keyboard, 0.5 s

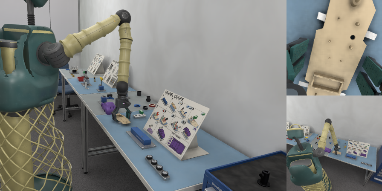R -122 603 1575, 0 100 0, -87 0 -49, 94. Base. Camera 1472, 1 26 97, 100 -6 0

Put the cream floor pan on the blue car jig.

> s1 x30
